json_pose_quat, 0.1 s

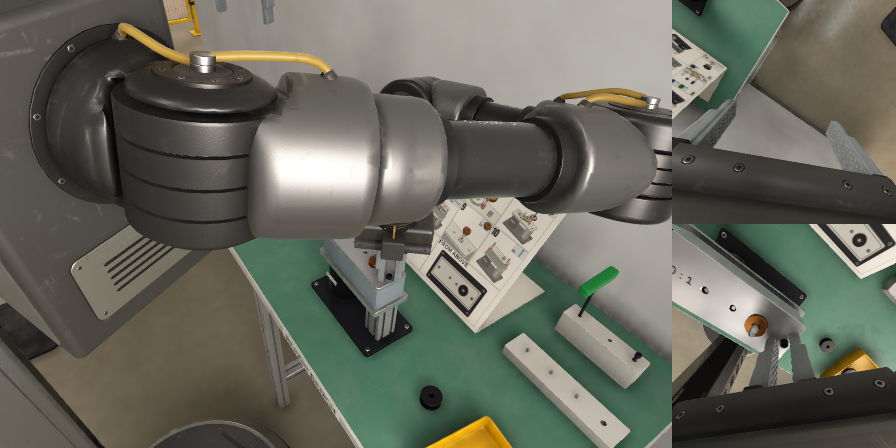R 361 -275 995, 1 -1 -100, 43 -90 1, 16. L 582 188 1256, 0 0 -100, 0 100 0, 110. Base. Camera -92 -473 1554, 61 41 -68, 55 -83 0
{"right": {"position": [0.361, -0.275, 0.995], "rotation": [0.004, 0.975, 0.220, 0.003], "gripper": 0.016}, "left": {"position": [0.582, 0.188, 1.256], "rotation": [0.000, 0.000, -1.000, 0.000], "gripper": 0.110}, "base": [0.000, 0.000, 0.000]}

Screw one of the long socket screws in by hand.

{"right": {"position": [0.361, -0.276, 0.995], "rotation": [0.003, 0.975, 0.221, 0.007], "gripper": 0.013}}
